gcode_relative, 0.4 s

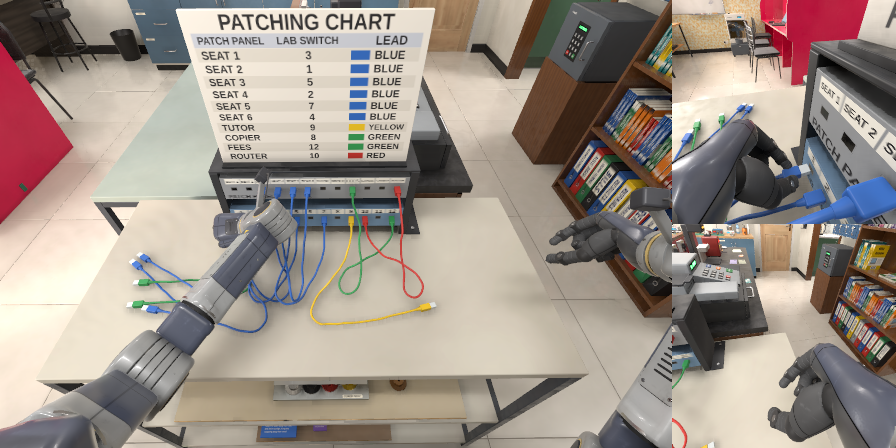R 455 -375 1063, 27 46 -85, 85 -52 -1, 15, tips 15 25 124, 15 68 126, 6 43 74, -10 40 66, -22 39 60. L 658 241 898, 59 6 -81, 4 -100 -4, 2, tips 17 -35 124, 16 -58 126, 7 -46 62, -11 -44 55, -22 -42 50. Base. Head 0 47. Camera 114 -1 1493, 68 0 -73, 0 -100 0

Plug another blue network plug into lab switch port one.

T1 G91 G1 X0.0 Y0.0 Z0.0 A0.0 B0.0 C0.0 S15.6
T2 G91 G1 X2.2 Y0.4 Z-0.7 A-0.2 B0.0 C0.1 S0.0
T2 M100 (thumb) -1.4 8.0 4.5
T2 M100 (index) -2.3 -8.0 5.0
